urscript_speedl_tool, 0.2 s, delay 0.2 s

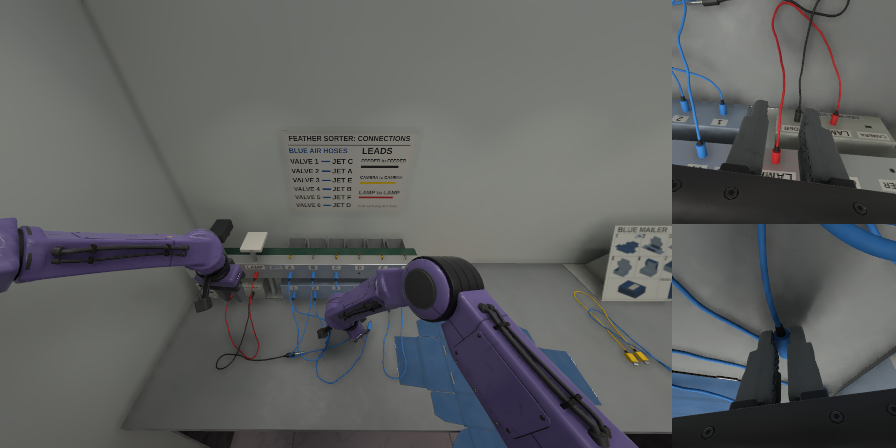R 78 754 374, 32 93 19, -51 0 86, 13. L -281 538 365, 1 99 13, -100 0 9, 29. Base. Head 0 38. Camera 788, 0 62 79, 100 0 0

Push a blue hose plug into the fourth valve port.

speedl(in_tool([-0.023, 0.021, -0.013, -0.18, 0.00, -0.46]), a=5) # right
rq_move(255) # right
speedl(in_tool([0.000, 0.000, 0.000, 0.00, 0.00, 0.00]), a=5) # left
rq_move(175) # left
set_base([0.000, 0.000, 0.00])
set_head([0.00, 0.00])
